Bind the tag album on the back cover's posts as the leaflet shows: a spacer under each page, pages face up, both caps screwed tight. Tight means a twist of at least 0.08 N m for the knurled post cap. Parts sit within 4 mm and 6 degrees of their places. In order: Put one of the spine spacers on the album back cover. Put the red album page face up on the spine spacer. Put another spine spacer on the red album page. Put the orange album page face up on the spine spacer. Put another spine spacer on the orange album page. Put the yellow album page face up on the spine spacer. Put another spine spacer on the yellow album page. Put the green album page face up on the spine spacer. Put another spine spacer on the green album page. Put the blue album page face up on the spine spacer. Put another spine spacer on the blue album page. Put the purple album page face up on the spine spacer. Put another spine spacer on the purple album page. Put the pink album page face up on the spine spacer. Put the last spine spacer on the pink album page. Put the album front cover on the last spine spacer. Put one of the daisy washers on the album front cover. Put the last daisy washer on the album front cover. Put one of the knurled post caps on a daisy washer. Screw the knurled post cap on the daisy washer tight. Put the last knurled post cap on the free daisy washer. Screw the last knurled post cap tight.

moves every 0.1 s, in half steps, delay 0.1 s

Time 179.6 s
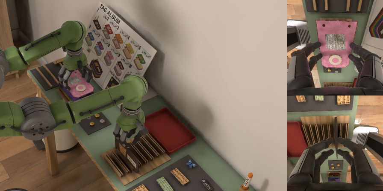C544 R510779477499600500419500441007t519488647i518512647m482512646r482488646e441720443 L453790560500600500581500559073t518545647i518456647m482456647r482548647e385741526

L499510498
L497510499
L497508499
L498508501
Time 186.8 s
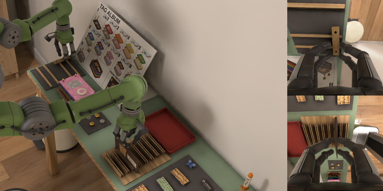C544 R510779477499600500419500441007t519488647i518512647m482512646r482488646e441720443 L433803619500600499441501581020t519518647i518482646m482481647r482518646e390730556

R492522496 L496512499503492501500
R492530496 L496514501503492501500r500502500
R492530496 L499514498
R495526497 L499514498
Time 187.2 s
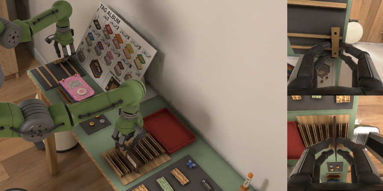C544 R508786477499600500419500441007t519488647i518512647m482512646r482488646e439722442 L433807619500600500437500578024t519520647i518480646m482480647r482520646e390730556

R497522497 L499510498
R499512498499500498500 L499504498
hold
hold
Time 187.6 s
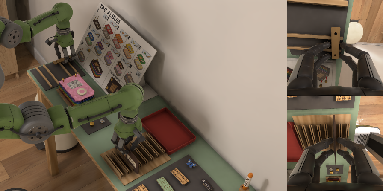C544 R508788477500600500419500441007t519488647i518512647m482512646r482488646e439724442 L433808619500600500438500578024t519520647i518480646m482480647r482520646e390730556

hold
Rt500505500i500494500m500496500r500504500 Lt500494500i500505500m500505500r500496500
hold
Rt500505500m500496500r500504500 Lt500494500m500505500r500496500
Rt500501499i500499499m500495500r500505500 Lt500499500i500500499m500505500r500496500
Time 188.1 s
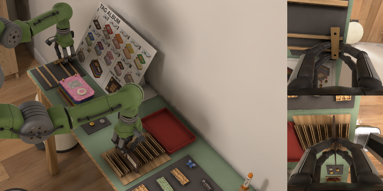C544 R508788477500600500419500441000t519492647i518508648m482509647r482491647e439724442 L433808619500600500438500578017t519516647i518482647m482483647r482517647e390730556

Rt500500499m500498500 Lt500496499i500504499m500504499r500497499
Rt500506497i500490496m500493497r500507497 L497500499t500491496i500513495m500511495r500489496
Rt500512495i500482492m500486493r500513493 Lt500486494i500520493m500518492r500483493
Rt500515493i500477489m500481489r500519489 Lt500486494i500521492m500519492r500481492
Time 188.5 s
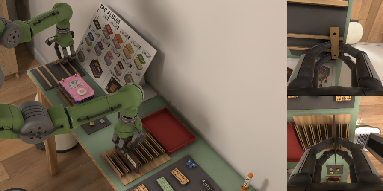C544 R508788477500600500419500441000t519493646i518507647m482508646r482493647e439724442 L433808619500600500438500578015t519514647i518484646m482485646r482516646e390730556

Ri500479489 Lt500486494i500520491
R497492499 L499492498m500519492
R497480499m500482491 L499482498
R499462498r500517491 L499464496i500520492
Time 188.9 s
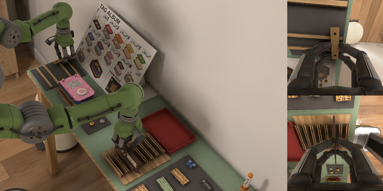C544 R508786477500600500419500441000t519493646i518507647m482507646r482494646e439723442 L433806619500600500438500578014t519514647i518484646m482485646r482516646e390730556

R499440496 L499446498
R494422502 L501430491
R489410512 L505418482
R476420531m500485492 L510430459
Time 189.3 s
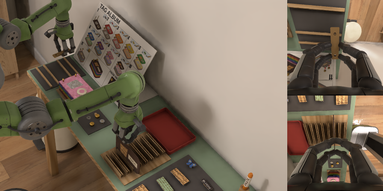C544 R507770478501600500419501441000t519495645i518504645m482505645r482496645e439717442 L433792617500600501438499578014t519514647i518484646m482485646r482516646e389730553

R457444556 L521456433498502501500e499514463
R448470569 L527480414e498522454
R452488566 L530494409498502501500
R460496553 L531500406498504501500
